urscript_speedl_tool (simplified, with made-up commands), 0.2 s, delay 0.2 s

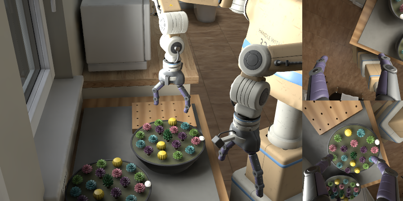R 56 761 1198, -1 100 -1, 89 1 -45, 99, tips 0 -58 146, 0 57 147. L 208 683 756, 0 100 0, -47 0 88, 126, tips 0 75 146, 0 -74 147. Base. Camera 982, -1 53 85, 100 2 0

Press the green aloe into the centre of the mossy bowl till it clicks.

right: speedl(in_tool([0.133, -0.013, -0.030, 0.00, 0.00, 0.00]), a=5)
right: rq_move(52)
right: set_thumb([0.000, 0.000, 0.000])
right: set_index([0.000, 0.000, 0.000])
left: speedl(in_tool([-0.001, 0.002, -0.001, 0.00, 0.00, 0.00]), a=5)
left: rq_move(0)
left: set_thumb([0.000, 0.000, 0.000])
left: set_index([0.000, 0.000, 0.000])
set_base([0.000, 0.000, 0.00])
